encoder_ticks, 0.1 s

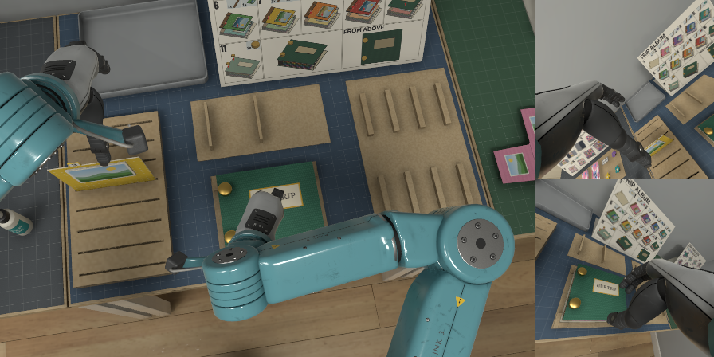R joints 110 36 -82 133 71 -115 119, 443 -155 170, -1 0 -100, 87 -49 0, 50, tips 15 14 125, 23 79 125, 7 79 125. L joints 120 1 -51 69 55 -115 53, 565 18 399, 0 0 -100, -100 0 0, 96, tips 15 12 123, 21 -106 124, 4 -106 125. Torso joints 207. Base. Camera 275 -143 979, 29 -4 -95, -14 -99 0
3296,2458,1110,3565,2850,735,3397,50,15,14,125,23,79,125,7,79,125,3409,2063,1464,2837,2668,739,2650,96,15,12,123,21,-106,124,4,-106,125,207,0,0,2048

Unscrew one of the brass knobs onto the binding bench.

3323,2388,1029,3518,2854,762,3497,50,15,15,124,24,79,126,7,79,125,3421,2059,1467,2829,2670,736,2646,96,15,12,123,21,-106,124,4,-106,125,202,0,0,2048
